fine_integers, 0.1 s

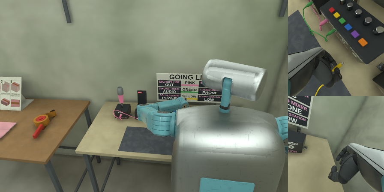R 467 -261 116, 31 15 -94, 80 -57 17, 11, tips 17 29 106, 17 66 108, 6 43 74. L 541 127 35, 18 -61 -77, -1 -79 62, 0, tips 18 -36 106, 19 -56 108, 7 -45 63. Base. Camera -622 170 967, 84 18 -51, 17 -98 -6
46719,-26074,11633,27189,14512,5406,1073,1716,2878,10611,1736,6577,10787,612,4325,7422,54146,12702,3477,24678,632,2331,0,1784,-3588,10564,1857,-5608,10774,671,-4456,6275,0,0,0

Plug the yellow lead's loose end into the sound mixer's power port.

46709,-26092,11619,27180,14497,5402,1083,1702,2886,10617,1729,6541,10781,611,4364,7387,56643,12723,3179,24703,278,2640,0,1989,-4933,9816,2161,-4248,9902,671,-4458,6265,2,1,0
